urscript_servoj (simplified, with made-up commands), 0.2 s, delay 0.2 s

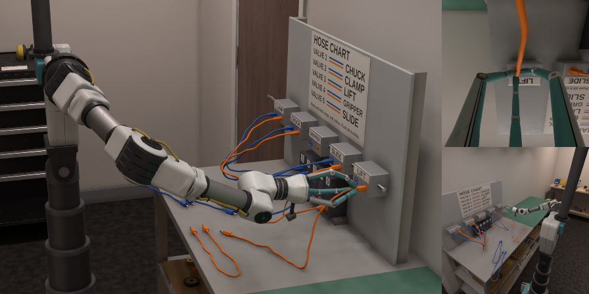R joints 52 71 -80 80 -71 -24 96, 752 -478 216, 99 -1 -12, 7 87 50, 8, tips 0 -7 202, 14 9 199, -7 5 201. Torso joints 457. Base. Camera -142 -2156 1025, 27 90 -34, 96 -29 1
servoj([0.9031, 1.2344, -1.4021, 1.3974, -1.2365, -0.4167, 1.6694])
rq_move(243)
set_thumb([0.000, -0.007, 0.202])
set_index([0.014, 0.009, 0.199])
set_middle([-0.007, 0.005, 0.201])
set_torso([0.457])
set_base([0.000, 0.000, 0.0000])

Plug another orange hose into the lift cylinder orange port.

rq_move(238)
set_thumb([0.000, -0.004, 0.198])
set_index([0.022, 0.014, 0.201])
set_middle([0.005, -0.004, 0.195])
set_base([0.000, 0.000, 0.0003])
